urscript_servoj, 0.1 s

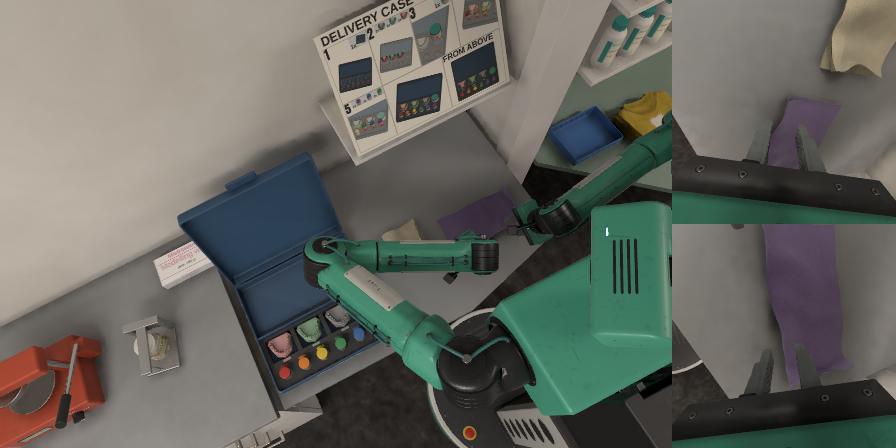R joints 61 46 -103 139 -154 78 10, 368 -122 44, 38 17 -91, 92 0 38, 28. L joints 73 24 -111 134 36 -84 31, 365 26 58, 37 -14 -92, 93 8 36, 30. Torso joints 731. Base. Camera 56 383 1365, 39 -5 -92, -43 -89 -14
servoj([1.0566, 0.7964, -1.8058, 2.4292, -2.6844, 1.3674, 0.1711]) # right
rq_move(190) # right
servoj([1.2739, 0.4129, -1.9430, 2.3308, 0.6212, -1.4617, 0.5472]) # left
rq_move(184) # left
set_torso([0.731])
set_base([0.000, 0.000, 0.0000])

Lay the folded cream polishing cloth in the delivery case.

servoj([1.0790, 0.8115, -1.7887, 2.4467, -2.6149, 1.3687, 0.1581]) # right
servoj([1.2731, 0.4375, -1.8760, 2.3318, 0.7209, -1.4977, 0.6149]) # left
rq_move(168) # left
set_base([0.000, 0.000, -0.0004])
